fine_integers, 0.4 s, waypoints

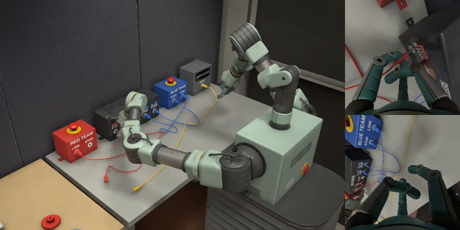R 504 -336 170, 50 0 -87, -87 0 -50, 33, tips 0 28 102, 20 11 146, -19 12 147. L 726 114 55, 50 1 -87, 87 1 50, 19, tips 0 -28 103, 12 -3 148, -12 -4 147. Base. Camera -411 988 1027, 58 -62 -53, -73 -68 1
50395,-33580,17010,-19273,19277,-5207,3310,0,2801,10217,2006,1117,14627,-1943,1171,14666,72611,11448,5522,19223,19467,5251,1940,0,-2794,10279,1217,-349,14771,-1191,-379,14737,0,0,0

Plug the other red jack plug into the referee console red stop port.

50353,-33580,17027,-19265,19267,-5218,3291,0,2799,10213,1908,1057,14542,-1919,1197,14645,73770,11435,5582,19150,19445,5220,585,0,-2796,10272,33,-248,14276,-46,-261,14220,-19,-6,-1
